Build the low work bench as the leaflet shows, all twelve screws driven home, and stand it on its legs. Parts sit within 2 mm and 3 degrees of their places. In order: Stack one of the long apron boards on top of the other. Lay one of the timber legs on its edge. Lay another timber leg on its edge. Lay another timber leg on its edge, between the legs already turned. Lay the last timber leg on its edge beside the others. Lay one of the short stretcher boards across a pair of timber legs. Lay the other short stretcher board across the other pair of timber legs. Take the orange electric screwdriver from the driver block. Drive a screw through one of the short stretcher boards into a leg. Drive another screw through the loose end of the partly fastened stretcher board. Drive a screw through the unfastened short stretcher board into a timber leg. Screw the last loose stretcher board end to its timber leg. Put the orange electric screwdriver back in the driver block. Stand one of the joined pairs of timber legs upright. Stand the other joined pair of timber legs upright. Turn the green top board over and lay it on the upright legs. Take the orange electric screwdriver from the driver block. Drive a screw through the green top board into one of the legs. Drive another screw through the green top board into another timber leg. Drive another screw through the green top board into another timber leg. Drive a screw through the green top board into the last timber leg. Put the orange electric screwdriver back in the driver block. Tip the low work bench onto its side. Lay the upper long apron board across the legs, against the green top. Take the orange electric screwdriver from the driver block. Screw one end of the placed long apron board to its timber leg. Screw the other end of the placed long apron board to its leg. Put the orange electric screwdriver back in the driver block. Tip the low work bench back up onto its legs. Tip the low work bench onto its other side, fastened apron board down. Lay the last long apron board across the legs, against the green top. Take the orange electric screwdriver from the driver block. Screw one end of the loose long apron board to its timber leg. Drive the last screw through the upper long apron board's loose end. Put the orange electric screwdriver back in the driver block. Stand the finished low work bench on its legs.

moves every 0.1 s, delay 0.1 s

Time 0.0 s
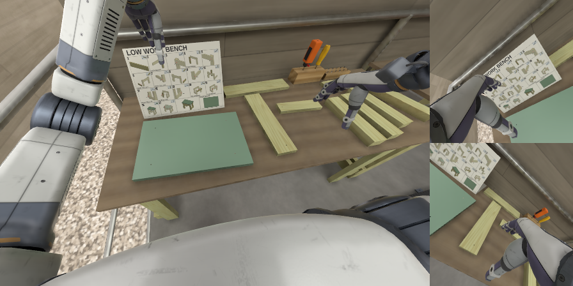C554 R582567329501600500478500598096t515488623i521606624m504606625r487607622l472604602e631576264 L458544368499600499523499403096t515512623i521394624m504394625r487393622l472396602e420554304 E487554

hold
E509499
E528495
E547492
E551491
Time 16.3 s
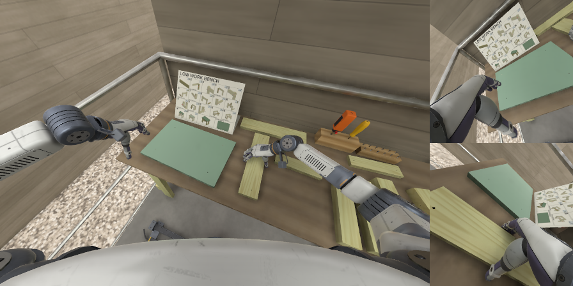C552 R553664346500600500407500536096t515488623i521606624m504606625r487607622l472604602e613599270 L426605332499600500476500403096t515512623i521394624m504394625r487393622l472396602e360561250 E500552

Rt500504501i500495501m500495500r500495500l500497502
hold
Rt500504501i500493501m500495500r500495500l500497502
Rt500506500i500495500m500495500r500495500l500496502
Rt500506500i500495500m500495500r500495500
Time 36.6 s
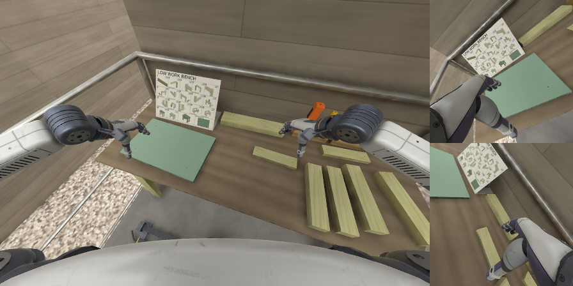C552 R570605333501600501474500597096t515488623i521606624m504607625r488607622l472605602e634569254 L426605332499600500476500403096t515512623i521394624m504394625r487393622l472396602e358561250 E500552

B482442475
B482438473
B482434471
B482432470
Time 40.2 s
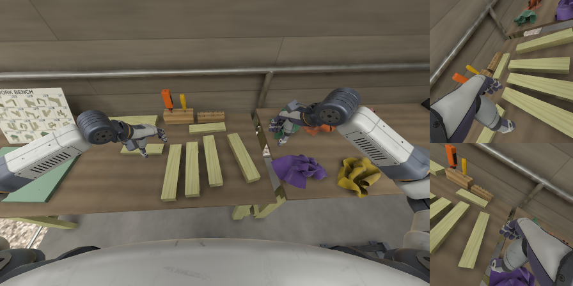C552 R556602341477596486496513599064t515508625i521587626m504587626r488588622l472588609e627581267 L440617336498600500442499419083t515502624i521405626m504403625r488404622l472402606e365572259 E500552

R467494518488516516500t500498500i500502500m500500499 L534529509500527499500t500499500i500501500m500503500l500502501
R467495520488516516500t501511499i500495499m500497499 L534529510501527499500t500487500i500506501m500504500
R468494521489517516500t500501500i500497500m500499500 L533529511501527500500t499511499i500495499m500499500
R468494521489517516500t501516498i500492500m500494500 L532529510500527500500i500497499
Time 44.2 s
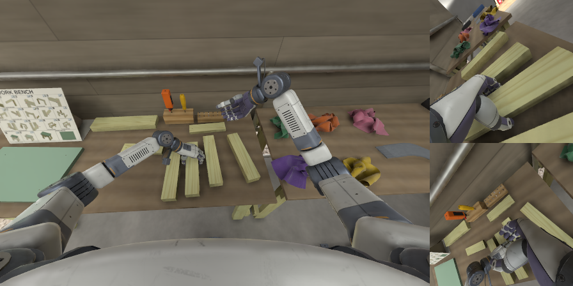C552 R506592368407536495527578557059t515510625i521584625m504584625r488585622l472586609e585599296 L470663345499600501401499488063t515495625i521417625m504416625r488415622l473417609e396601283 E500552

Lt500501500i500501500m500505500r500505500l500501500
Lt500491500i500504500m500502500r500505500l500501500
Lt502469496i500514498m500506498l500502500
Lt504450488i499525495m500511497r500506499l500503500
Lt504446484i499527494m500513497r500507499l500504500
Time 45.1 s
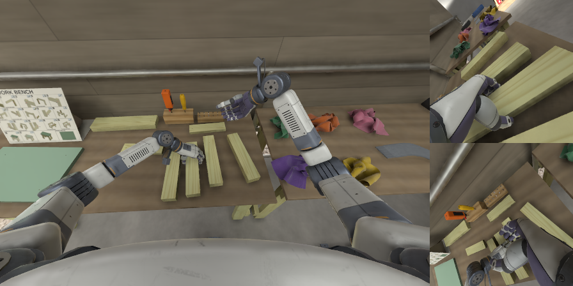C552 R506592368407536495527578557059t515510625i521584625m504584625r488585622l472586609e585599296 L470663345499600501401499489057t516492625i520420625m503420625r487420622l472421609e396601283 E500552

hold
L500496499
L500491499e495494501
L501481500
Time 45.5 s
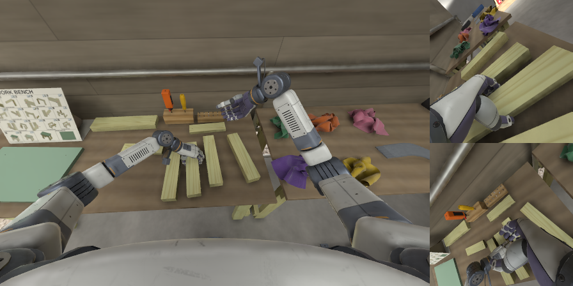C552 R506592368407536495527578557059t515510625i521584625m504584625r488585622l472586609e585599296 L470662345499600501401499489057t517492625i520420625m504420625r487421622l472422609e396600283 E500552

L501471501t500446482l501504500
L501461501
L501454501500500499500
L500452504503500498500
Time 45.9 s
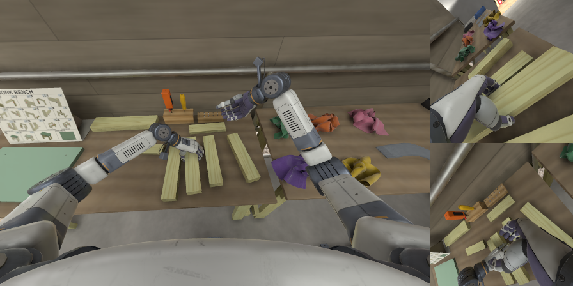C552 R506592368407536495527578557059t515510625i521584625m504584625r488585622l472586609e585599296 L470650345499600502401499488057t518492625i520420625m504420625r487421622l472422609e393596284 E500552

L498450509506499497500
L496450515510499495500t499446482
L494451521514499493500
R495501500 L494454526518499491500
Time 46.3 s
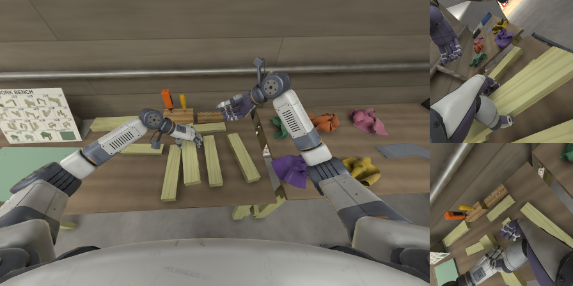C552 R506592368407536495527578557059t515510625i521584625m504584625r488585622l472586609e585599296 L470630350505599512401506488057t517492625i520420625m504420625r487421622l472422609e389591285 E500552

R489502500 L494455529520498490500t498446482e489491495
R480506500 L495456531520498489500
R474509500 L494456531520498490500
R470511499 L495460529518499491500
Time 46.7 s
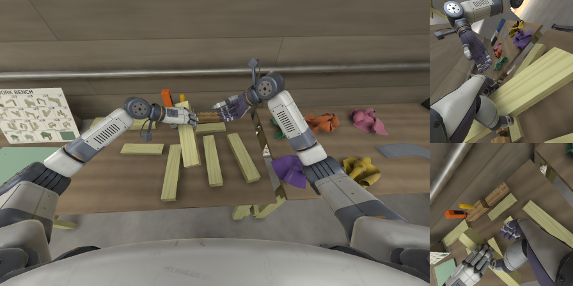C552 R501593368407536495527578557059t515510625i521584625m504584625r488585622l472586609e582600297 L468612363517590539403523489057t516492625i520420625m504420625r487421622l472422609e385587283 E500552

R470511497 L496465526516499492500
R476509497 L497475519512499494500
R483506498 L498485512508499496500
R491503498 L499493505
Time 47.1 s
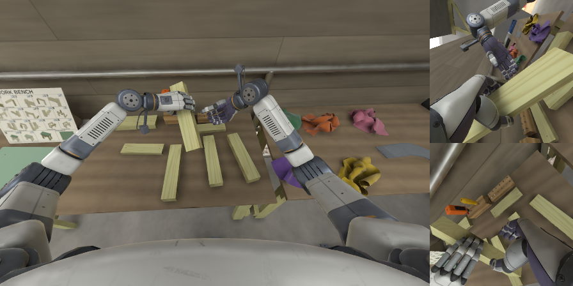C552 R490597367407536495527578557059t515510625i521584625m504584625r488585622l472586609e576602298 L466600373525579557406534494057t516492625i520420625m504420625r487421622l472422609e385587283 E500552

Lt498446482
hold
hold
R496501500
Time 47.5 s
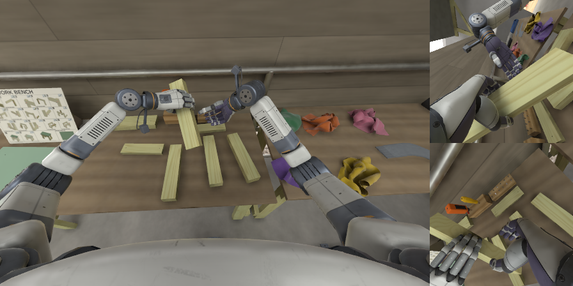C552 R488598367407536495527578557059t515510625i521584625m504584625r488585622l472586609e574602298 L466598374525577558407535494057t515492625i520420625m504420625r487421622l472421609e385588283 E500552

R491503501501499500500 L500499500
R484506501501497499500e492497505
R479508501501497499500e489496506
R477509501501498499500e491494507
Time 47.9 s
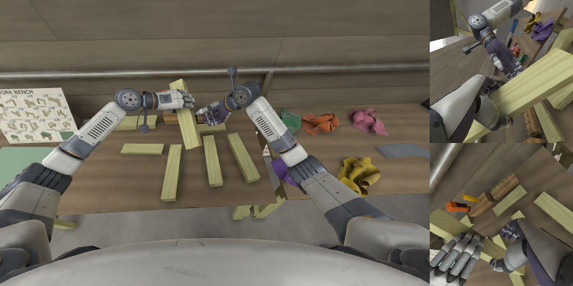C552 R485599367407536494526577558059t515510625i521584625m504584625r488585622l472586609e572602299 L466598374525577558407535494057t515492625i520420625m504420625r487420622l472421609e385588283 E500552

R478508500500499499500e494492508
R479507499500499499500e493494507
R481505498
R485504498
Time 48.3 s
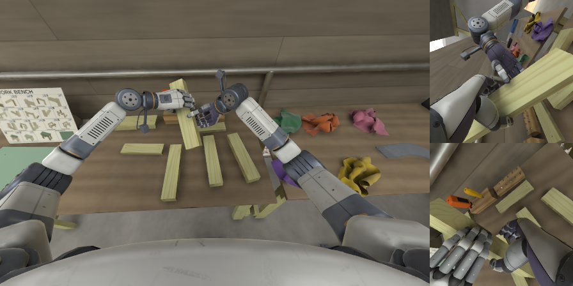C552 R475603367408538492526576559059t515510625i521584625m504584625r488585622l472586609e569599302 L466598374525577558406535494057t515492625i520420625m504420625r487420622l472421609e385588283 E500552

R491502498
R496502499
hold
hold
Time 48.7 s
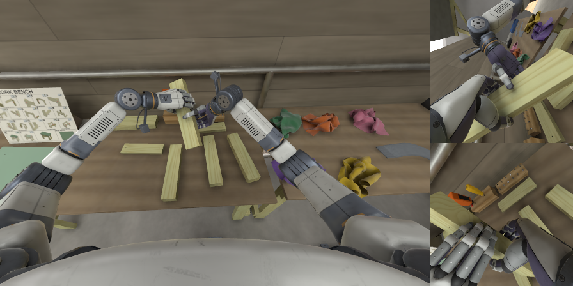C552 R471604367408538492526576559059t515510625i521584625m504584625r488585622l472586609e566599302 L466598374525577558407535494057t515492625i520420625m504420625r487420622l472421609e385588283 E500552

hold
Rt500506500i500494500m500494500r500494500l500493500
Rt500512500i500488500m500488500r500488500l500487500
Ri500488500m500488500r500488500l500487500
Rt500511500i500488500m500488500r500488500l500489500
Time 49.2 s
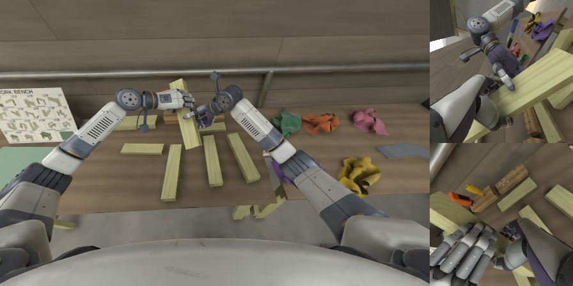C552 R471604367408538492526576559043t515518625i521576626m504575625r488576622l472576609e566599302 L466598374525577558407535494057t515492625i520420625m504420625r487420622l472421609e385588283 E500552

Rt500499500i500495500m500495500r500494500l500494500
Rt500497500m500501500r500498500
Rt501520495i500491497m500496498r500497499l501497500
Rt504541485i499481494m500490496r500495499 Li501529493m501515497l499505501
Rt506551476i499473490m500486495r500492498l501497500
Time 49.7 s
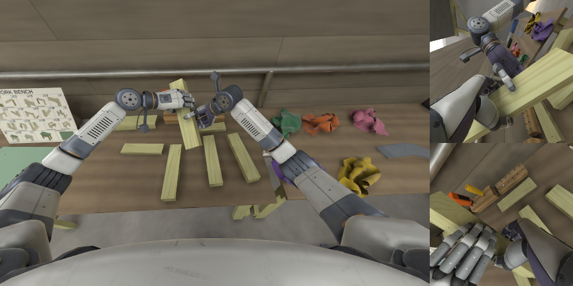C552 R472604367408538492526576559035t515519625i521568625m504570625r488569622l472568609e566599302 L466598374525577558407535494057t514492625i520420625m504420625r487420622l472421609e385588283 E500552

Rr500492497l500496500
Rt506550476i499472489m501485495r501491497
Rl501496499 Ll500504500
Rt505548477m501486495r501493498l501496499
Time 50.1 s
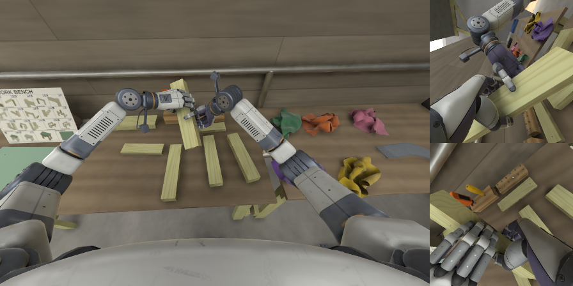C552 R471604367408538492526576560031t515522624i519568625m504568625r487568621l471567609e566600302 L466598374525577558407535494057t514493625i522421625m504420625r488420622l472421609e385588283 E500552

Rt504543481i505477492m501489496r500495499
Rt503537486i506481494m501491497r500496499l501498500 L500499499t498470496i500515498m500508499r500504499l500502500
Rt502532490i504484496m501493498 Lt501500500i500501500m500501500r500501500l500501500
Rt501529491i501486496r500496499l499498500 Lt500502500i500498500m500498500r500498500l500498500
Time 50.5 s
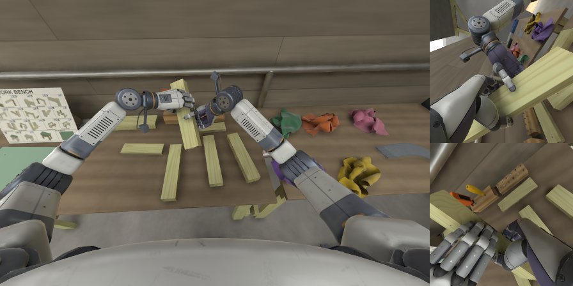C552 R471604367408538492526576560032t516521624i520567625m504568625r487567622l472566609e566600302 L466598374526577558407535494058t514493625i522420625m504420625r488420622l472420609e385588283 E500552

Rt500527492m500494498 Lt500503499i500496500m500496500r500496500l499496500
Rt500524493i500487496r500497499 Lt500508499i500489500m500489500r500489500l499491500
Rt499528491i500483495m500492497r501496499l500497500 Lt500512499i500484500m500485500r500486500l500485497
Rt501541484i500476492m500488496r501494499 Lt500507500i499490500m500490500
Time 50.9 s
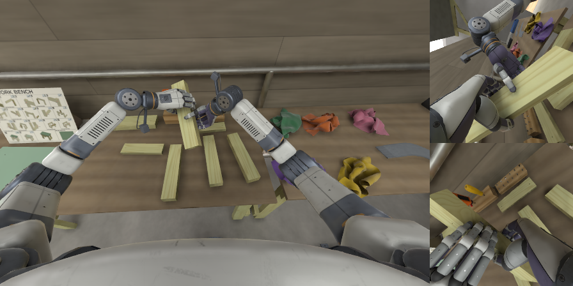C552 R472604367408538492526576559032t517521624i521569625m504568625r487567622l472566609e566600302 L466598374526577558407535494068t515498624i522415626m504415626r488415622l471415609e385588283 E500552

Rt502547478i500472489m501486494r501493498 Lt500500501l501494498
Rt502549476i499471488l500499500
Rt502550476i498470488m501484494r500493498l500496499 Lt500497501
Rt501549477 L499498499t500498500
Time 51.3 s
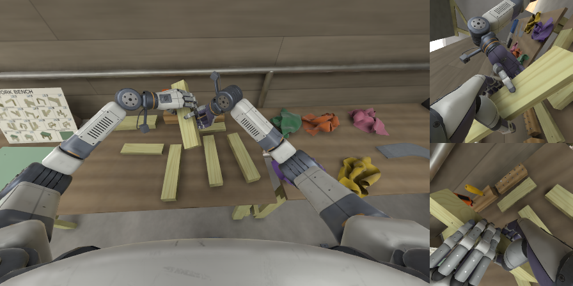C552 R471604367408538492526576559031t517522624i521569625m504568625r488567621l472565610e566599302 L466598374525577558407535494084t515504624i521405626m504405626r488404622l472404606e385588283 E500552

Rt500546479m500485495r500495499l501497499 L498495496
Rt498541483i504474492m501487496r501496499l501499500 L495489492
Rt497535487i504477493m501489496r501497499 L492482488
Rt495530490i504480495m501490497r500497500 L489474483
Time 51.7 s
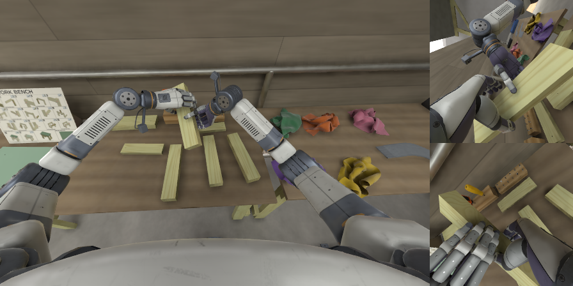C552 R471604367408538492526576559031t518523624i517569625m503568625r487565621l472562609e566599302 L466596373525577558407535494082t515502625i521405626m504405626r488404622l472404606e384587282 E500552

Rt494526493i502483496m500492498r500498500l500499500 L487466477
R502500499501499500500t494522494i501486497m500493498l499499500 L486463473500499500500e478478484
R504501499503497500500t495519495i500488497m501494498 L485466470498497500500
R510503500505493499500t497517496i500491497m501495498 L484475471495493499500
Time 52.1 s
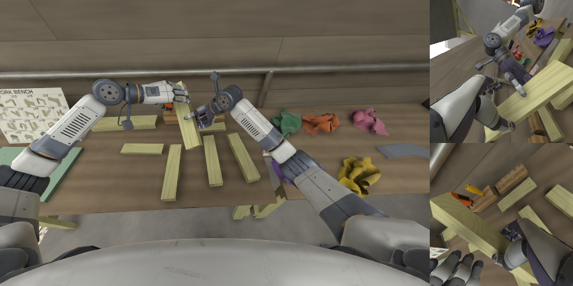C552 R471604367408538491526576559032t515521625i521568626m503567625r487566622l472564609e566599302 L461586366525577558407535494082t515502625i521405626m504405626r488404622l472404606e377580278 E500552

R516506501508489498500t498524494i500486496m501493498 L483488473492489499500
R523508502511485498500t500535489i500481494m500491497r500496499l501497499 L482501477490485498500
R529511501513481497500t502545481i499475491m500487495r500494498 L480512481487481498500
R531511501514479497500t503546481i499475491l500496499 L479520484486479498500
